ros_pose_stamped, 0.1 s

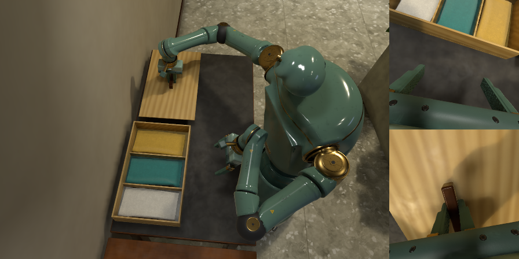R 509 -429 864, 0 -1 -100, 95 -31 0, 18. L 413 51 914, 53 -13 -84, -24 -97 0, 110. Base. Camera 614 505 1958, -12 -50 -86, -97 23 0
right_pose: {position: {x: 0.5089, y: -0.4293, z: 0.8639}, orientation: {x: 0.809, y: 0.588, z: -0.003, w: 0.001}}
right_gripper: {position: 0.0178}
left_pose: {position: {x: 0.4131, y: 0.0510, z: 0.9143}, orientation: {x: 0.952, y: -0.114, z: 0.283, w: 0.034}}
left_gripper: {position: 0.1099}
base: {forward: 0.0000, left: 0.0000, turn_left: 0.000}

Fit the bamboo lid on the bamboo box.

right_pose: {position: {x: 0.5092, y: -0.4289, z: 0.8815}, orientation: {x: 0.809, y: 0.588, z: -0.002, w: 0.001}}
right_gripper: {position: 0.0088}
left_pose: {position: {x: 0.4128, y: 0.0513, z: 0.9143}, orientation: {x: 0.952, y: -0.114, z: 0.283, w: 0.034}}
left_gripper: {position: 0.1100}
base: {forward: 0.0001, left: 0.0002, turn_left: 0.000}
